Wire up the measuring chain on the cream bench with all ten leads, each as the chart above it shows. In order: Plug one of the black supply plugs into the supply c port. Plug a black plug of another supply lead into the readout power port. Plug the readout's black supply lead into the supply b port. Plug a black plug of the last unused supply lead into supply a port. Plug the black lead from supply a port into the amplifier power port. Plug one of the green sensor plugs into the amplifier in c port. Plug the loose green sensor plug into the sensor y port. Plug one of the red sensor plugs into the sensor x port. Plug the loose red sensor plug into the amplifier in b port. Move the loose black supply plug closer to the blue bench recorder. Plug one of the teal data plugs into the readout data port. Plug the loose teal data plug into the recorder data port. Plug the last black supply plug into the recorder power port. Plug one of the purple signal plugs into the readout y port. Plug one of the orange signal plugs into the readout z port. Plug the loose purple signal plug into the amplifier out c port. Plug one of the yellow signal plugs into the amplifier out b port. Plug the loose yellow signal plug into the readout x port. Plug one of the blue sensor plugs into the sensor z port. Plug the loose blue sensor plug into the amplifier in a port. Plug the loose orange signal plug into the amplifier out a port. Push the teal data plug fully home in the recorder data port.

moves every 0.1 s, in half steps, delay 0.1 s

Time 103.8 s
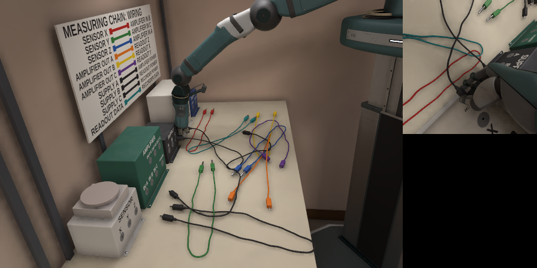C526 R469629531490576564486563424008t518533624i530555625m507557623e545524496

R496496504
R498496502i493480491m499486493
R498496502
hold
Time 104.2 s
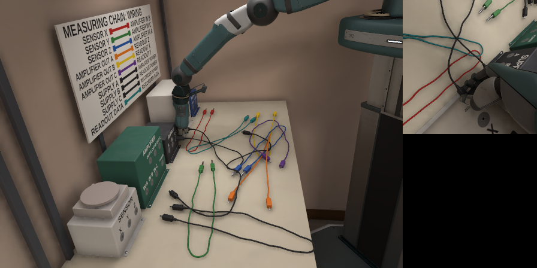C526 R470629531490576564486563424008t518534623i527557626m507557624e544520496

hold
R500500500500500500500
hold
hold
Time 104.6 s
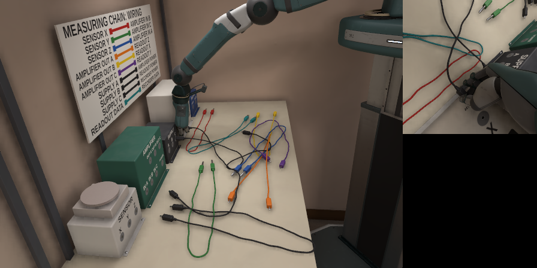C526 R470629531489575565486563424007t518534624i530555626m509558624e544519496

Rt504535483m496484492
Rt504534484i490483492
Rt502517494i495492497m500492497
Rt501500500i501500500m505500500
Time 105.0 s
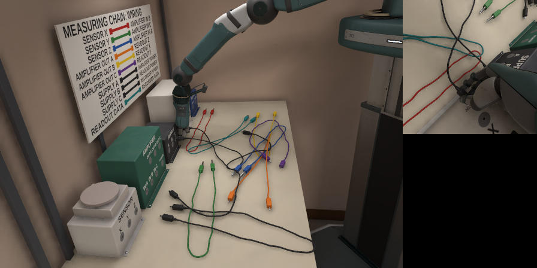C526 R471629531490576564486563424008t517534624i528556626m503558624e544519496

Rt500497500i504501499m504502500
R496500502t499496500i502503499m501504500
Rt498495500i501509499m501506500
Ri496509499m500507500
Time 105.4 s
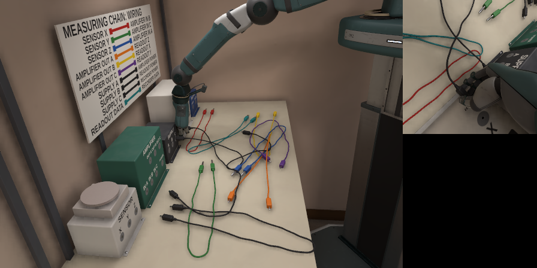C526 R470629531490576565486563424015t518531624i530560625m508561624e544519496

Rt498499501i496505500m499506501
Ri496500501m499504501
R504500502500500496500i497498501m498503501
R510502501497498494500
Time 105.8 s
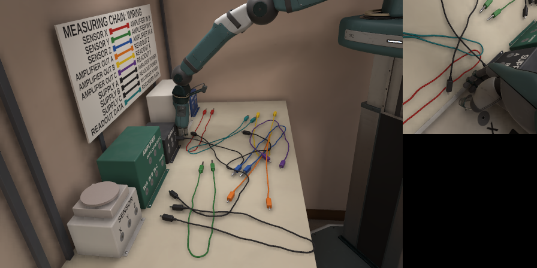C526 R470629531489576565486563424024t516528625i526566626m507568625e544519496

R512504501497496492500m499500501
R514504500497496492500m500496500
R512502499499496494500
R506500497
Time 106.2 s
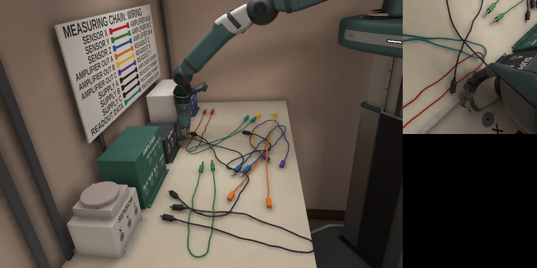C526 R473629532491577564491563423022t516529625i524565626m506567626e544519497

R502500498500500498500
Rt500503500i500498500m500498500
Rt500506500i500494500m500495500
Rt500506500i500494500m500495500
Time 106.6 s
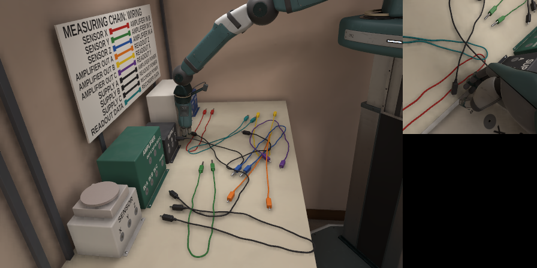C526 R473630532492577563492563423019t516530625i524564626m506564626e544520497

Rt500506500i500493500m500495500
Rt499506500i500493500m500495500
Rt499506500i500493500m500495500
Rt500506499i499494499m500494499
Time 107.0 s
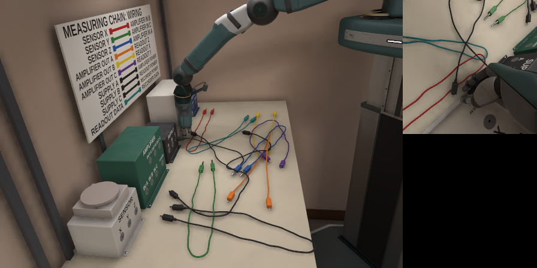C526 R473630532492577563492563423003t515538625i524555626m506557626e544520497

Rt500505499m500494499
Rt501506498i499496499m500498499
Rt502517494i498492497m500495497
Rt502519492i497490496m500494496
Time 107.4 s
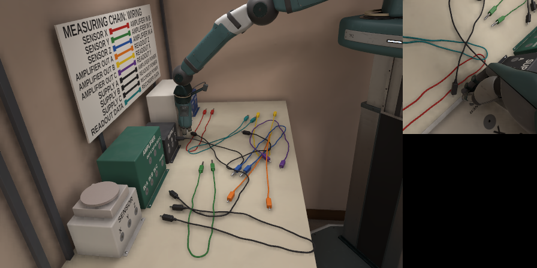C526 R473630532492577563492563423000t515543624i524551626m506552625e544520497

Rt501510497i498495498m500497499
R500498500500506502500t501501499i499498499m500501500
R502498500501512506500t500501499i500499499
R500498500501512508500
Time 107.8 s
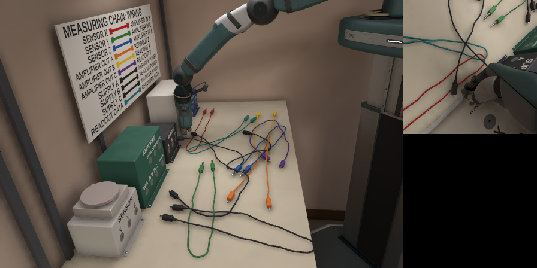C526 R473629532493577564489563423000t515544624i524551626m506553624e544518497

R494498501
R490500501
R488500503
R488500503
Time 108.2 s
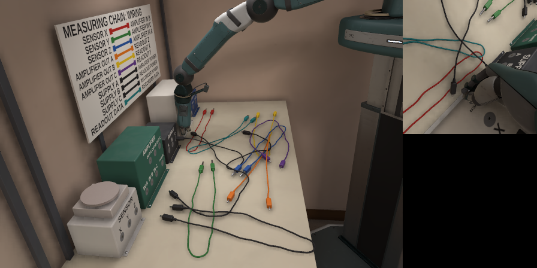C526 R472629532493576564484563424000t515544623i524551625m506553624e544519497

R488498503
R488498503m500499500
R490498503
R500498502
